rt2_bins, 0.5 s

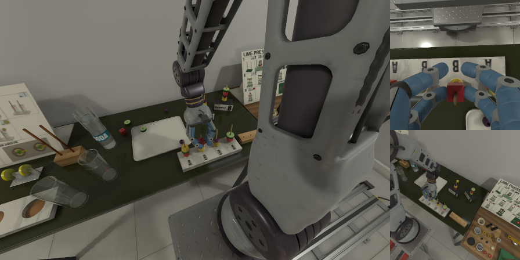R 576 24 112, -39 -6 -92, -1 100 -6, 15, tips 18 -15 147, 18 16 146, -18 17 147, -18 -17 147. Base. Head -21 48. Camera 305 162 519, 62 -24 -75, -36 -93 0

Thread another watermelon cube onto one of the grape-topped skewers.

0 128 128 126 128 128 128 224 128 128 128 128 128 128 128 127 128 128 128 127 128 128 128 128 128
